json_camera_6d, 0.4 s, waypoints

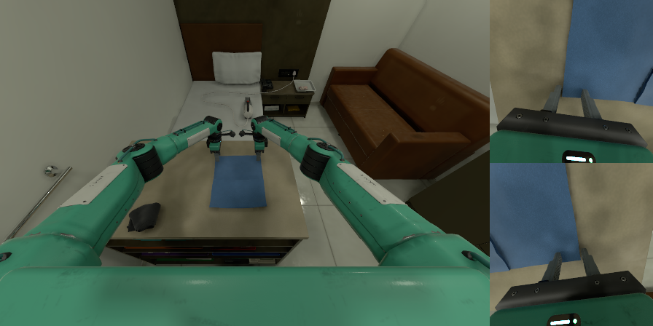R 74 -40 923, 0 69 72, 0 -72 69, 40. L -151 -37 919, 0 69 72, 1 72 -69, 40. Base. Head 0 50. Camera 1504, 0 -64 -77
{"right": {"position": [0.074, -0.040, 0.923], "rotation": [-1.000, 0.003, 0.000, -0.002, -0.723, 0.691], "gripper": 0.040}, "left": {"position": [-0.151, -0.037, 0.919], "rotation": [1.000, -0.005, 0.003, 0.005, 0.722, -0.692], "gripper": 0.040}, "base": [0.000, 0.000, 0.000], "head": [0.000, 0.872]}

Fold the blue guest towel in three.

{"right": {"position": [0.074, -0.037, 0.929], "rotation": [-1.000, 0.002, 0.000, -0.002, -0.722, 0.691], "gripper": 0.040}, "left": {"position": [-0.152, -0.033, 0.923], "rotation": [1.000, -0.005, 0.003, 0.005, 0.722, -0.692], "gripper": 0.040}, "base": [0.000, 0.000, 0.000], "head": [0.000, 0.871]}
